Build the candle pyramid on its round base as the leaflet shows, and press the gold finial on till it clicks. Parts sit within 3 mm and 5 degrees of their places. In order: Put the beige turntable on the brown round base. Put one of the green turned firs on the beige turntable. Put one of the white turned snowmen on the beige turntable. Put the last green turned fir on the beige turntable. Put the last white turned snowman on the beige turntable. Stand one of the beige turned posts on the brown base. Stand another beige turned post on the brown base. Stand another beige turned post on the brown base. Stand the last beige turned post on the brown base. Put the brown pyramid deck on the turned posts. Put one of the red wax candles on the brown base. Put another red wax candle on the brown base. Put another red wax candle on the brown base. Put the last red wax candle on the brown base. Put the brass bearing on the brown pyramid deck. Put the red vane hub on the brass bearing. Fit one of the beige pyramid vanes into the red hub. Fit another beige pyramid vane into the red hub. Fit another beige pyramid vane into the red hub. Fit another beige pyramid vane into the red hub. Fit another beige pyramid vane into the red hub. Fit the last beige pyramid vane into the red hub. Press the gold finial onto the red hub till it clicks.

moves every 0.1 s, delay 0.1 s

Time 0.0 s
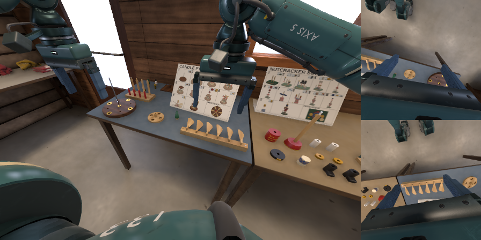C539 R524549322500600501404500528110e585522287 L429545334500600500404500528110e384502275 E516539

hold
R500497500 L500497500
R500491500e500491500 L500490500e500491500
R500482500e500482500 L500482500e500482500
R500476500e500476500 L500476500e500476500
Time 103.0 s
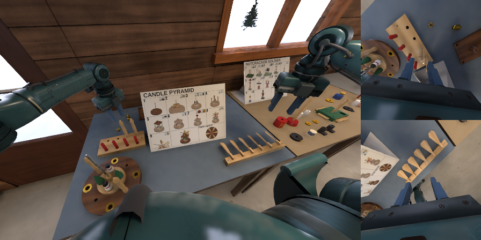C543 R589571336500600500595500470050e626542276 L426600357500600500548500588034e403544285 E483543

hold
L500506500
L500513499
L500520499
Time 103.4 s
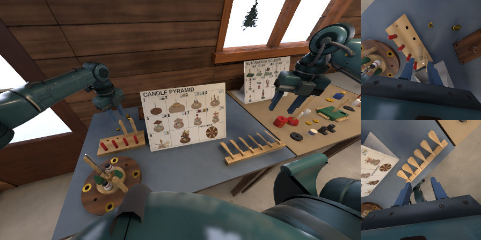C543 R589570336500600500595500470050e626541276 L426600357500600500548500588034e403544285 E483543

L500523500
L500522500
L500518500
L501511500
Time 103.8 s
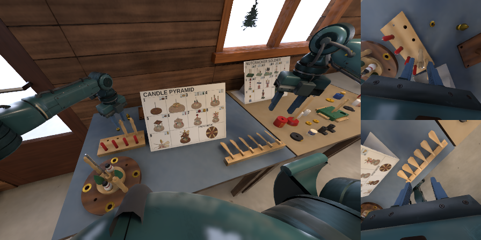C543 R589570336500600500595500470050e626541276 L426609357500600500548500588034e403548285 E483543

hold
L500500500
L500500500500500500481
hold
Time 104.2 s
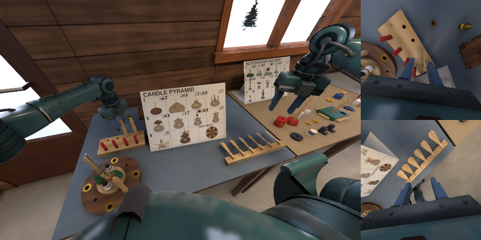C543 R589570336500600500595500470050e626541276 L426611357500600500548500588034e404549285 E483543

L500500500
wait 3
L500500500500500500496
hold
hold
L500493500500500500504
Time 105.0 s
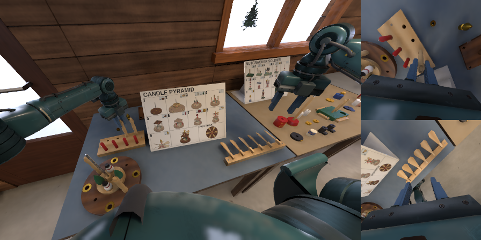C543 R589570336500600500595500470050e626541276 L426611357500600500548500588017e404549285 E483543

L500486500
L500480500
L501476498500502500500
L504468492500507500500
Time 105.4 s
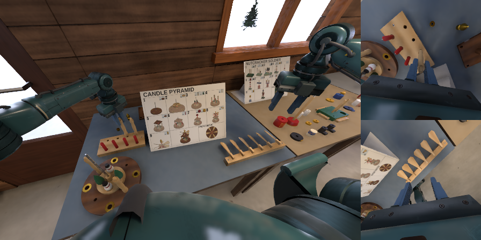C543 R589570336500600500595500470050e626541276 L426605357500600500548500588017e403546285 E483543

L508461485500513500500
L514463474500517500500e483482489
L518471466499520500500e481483486
L521480459499523500500
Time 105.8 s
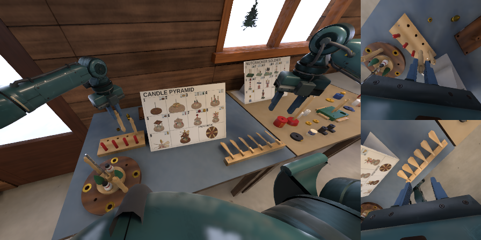C543 R589571336500600500595500470050e626541276 L431591349499600501564500576017e395539280 E483543

L522491456499524500500
L520500453499524499500
L514510453499523499500
L507522456499520500500
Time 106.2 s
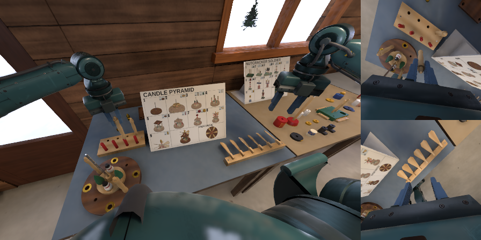C543 R589570336500600500595500470050e626541276 L439587330500600501586500550017e387539273 E483543

L501529462499516500500
L497530471499512499500
L496526482500507499500e490508487
L497521492500503500500e496506494
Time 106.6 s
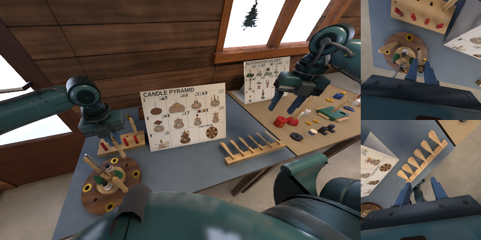C543 R589570336500600500595500470050e626541276 L439598316501600501595499531017e381544266 E483543

L499515497
L500508500
L500503500
hold
